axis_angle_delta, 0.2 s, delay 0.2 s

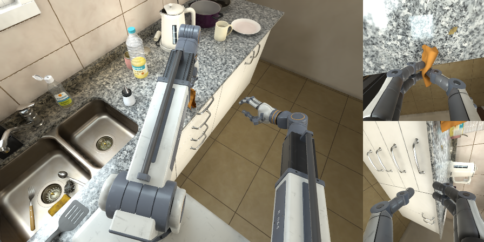R 649 148 930, 23 85 -47, 13 45 89, 35, tips 0 -27 145, 12 26 146, -12 25 147. L 505 373 1031, 0 0 -100, 98 -22 0, 0, tips 0 11 145, 12 -5 147, -12 -4 147. Camera 19 44 1634, 46 34 -82, 60 -80 0

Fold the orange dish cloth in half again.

right position: 0.0 0.0 0.0; gripper: 3.5; thumb: 0.0 0.0 0.0; index: 0.0 0.0 0.0; middle: 0.0 0.0 0.0
left position: 1.0 -2.4 1.1; rotation: -0.05 -0.03 -1.00 17.0; thumb: 0.0 -0.6 -0.3; index: 0.0 0.5 -0.2; middle: 0.0 0.5 -0.1
